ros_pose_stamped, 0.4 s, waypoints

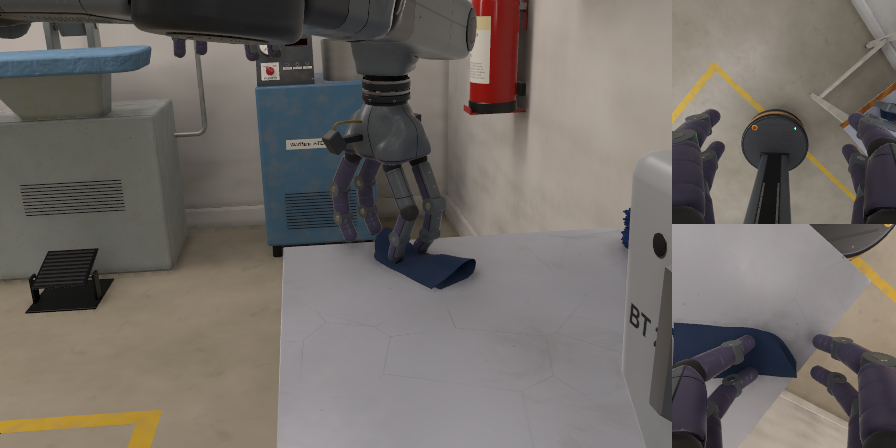R 495 -404 21, 1 4 -100, 17 98 4, 69, tips 22 -44 177, 22 44 176, -22 44 176, -22 -44 176. L 531 -67 253, 0 0 -100, 0 -100 0, 151, tips 22 88 176, 22 -88 176, -22 -88 176, -22 88 176. Camera -180 -934 330, 70 64 -32, 66 -75 -4
right_pose: {position: {x: 0.4954, y: -0.4036, z: 0.0210}, orientation: {x: 0.086, y: 0.996, z: 0.020, w: 0.002}}
right_gripper: {position: 0.0691}
right_thumb: {thumb_x: 0.0222, thumb_y: -0.0441, thumb_z: 0.1766}
right_index: {index_x: 0.0221, index_y: 0.0442, index_z: 0.1759}
right_middle: {middle_x: -0.0221, middle_y: 0.0439, middle_z: 0.1760}
right_ring: {ring_x: -0.0221, ring_y: -0.0445, ring_z: 0.1762}
left_pose: {position: {x: 0.5305, y: -0.0669, z: 0.2531}, orientation: {x: -1.000, y: 0.000, z: 0.000, w: 0.000}}
left_gripper: {position: 0.1513}
left_thumb: {thumb_x: 0.0221, thumb_y: 0.0876, thumb_z: 0.1759}
left_index: {index_x: 0.0221, index_y: -0.0876, index_z: 0.1759}
left_middle: {middle_x: -0.0221, middle_y: -0.0876, middle_z: 0.1759}
left_ring: {ring_x: -0.0221, ring_y: 0.0877, ring_z: 0.1759}

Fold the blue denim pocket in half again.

right_pose: {position: {x: 0.5079, y: -0.4077, z: 0.0184}, orientation: {x: 0.242, y: 0.970, z: 0.023, w: 0.005}}
right_gripper: {position: 0.0683}
right_thumb: {thumb_x: 0.0223, thumb_y: -0.0432, thumb_z: 0.1756}
right_index: {index_x: 0.0221, index_y: 0.0441, index_z: 0.1765}
right_middle: {middle_x: -0.0221, middle_y: 0.0448, middle_z: 0.1766}
right_ring: {ring_x: -0.0221, ring_y: -0.0464, ring_z: 0.1764}
left_pose: {position: {x: 0.5308, y: -0.0671, z: 0.2530}, orientation: {x: -1.000, y: 0.000, z: 0.000, w: 0.000}}
